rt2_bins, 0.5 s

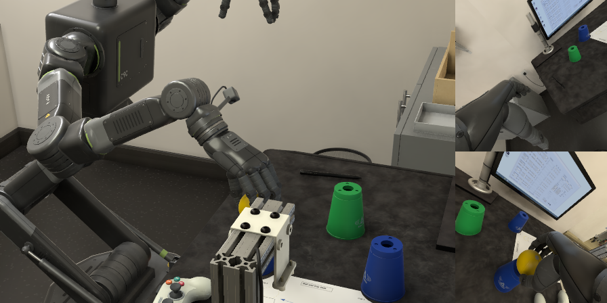R 623 -506 130, 17 -5 -98, 95 -26 18, 53, tips 15 14 124, 21 81 125, 3 82 125, -12 77 122, -27 79 109. L 435 -47 329, 0 0 -100, -100 0 0, 96, tips 15 12 123, 21 -106 124, 4 -106 125, -13 -107 122, -28 -104 102. Camera 992 -1503 767, -35 82 -45, 93 38 -2

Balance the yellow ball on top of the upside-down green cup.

0 134 137 155 128 128 128 150 126 109 132 128 138 130 128 133 129 128 128 128 128 128 128 128 128 128 128 128 128 0 128 128 128 128 128 128 128 128 128 128 128 128 128 128 128
